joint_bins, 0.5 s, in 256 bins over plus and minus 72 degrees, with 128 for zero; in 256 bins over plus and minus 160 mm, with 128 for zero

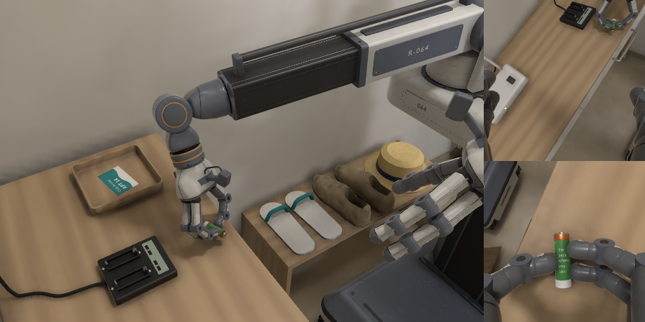R joints 11 84 227 25 -93 -39, 666 -184 22, -6 44 -90, 90 42 14, 8, tips 0 -15 129, 12 11 131, -12 12 130. L joints 7 111 4 31 -78 22, 578 109 295, 55 -44 -71, -80 -52 -30, 126, tips 0 75 145, 12 -74 147, -12 -74 147. Torso joints 604. Camera 914 308 662, -41 -65 -64, -85 53 0

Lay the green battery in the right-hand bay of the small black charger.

129 133 135 130 136 179 0 128 128 128 128 127 128 128 128 128 128 128 128 128 128 128 255 128 128 128 128 128 128 128 128 128 128
